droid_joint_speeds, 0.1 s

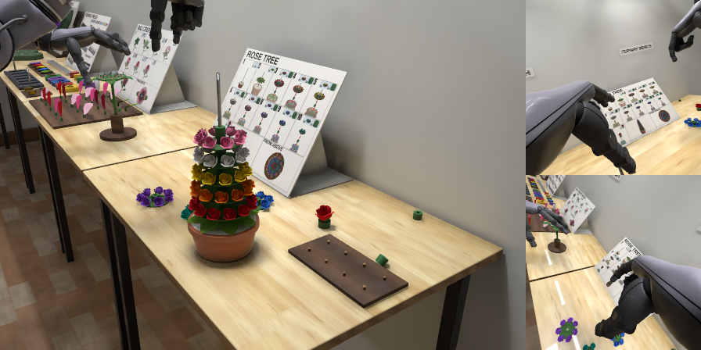R joints 18 0 114 28 -103 -18, 501 -182 342, -11 13 -99, 82 58 -1, 52, tips 15 1 125, 25 92 125, 5 43 74, -11 40 66, -27 38 59. L joints -15 -7 117 43 -41 -30, 463 115 257, 45 -49 -75, -82 11 -56, 96, tips 15 12 123, 26 -105 124, 5 -106 125, -16 -106 122, -40 -102 103. Torso joints 587. Base. Camera 114 -1075 468, 52 76 -39, 83 -56 0

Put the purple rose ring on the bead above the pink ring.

[-0.31, -0.16, -0.29, -0.29, 0.51, -0.39, 0.46, 0.000, 0.000, 0.000, 0.000, 0.000, 0.000, 0.000, 0.000, 0.000, 0.000, 0.000, 0.000, 0.000, 0.000, 0.000, 0.02, 0.00, -0.01, 0.00, 0.00, 0.00, 0.00, 0.000, 0.000, 0.000, 0.000, 0.000, 0.000, 0.000, 0.000, 0.000, 0.000, 0.000, 0.000, 0.000, 0.000, 0.000, 0.000, 0.000, 0.000, 0.00]
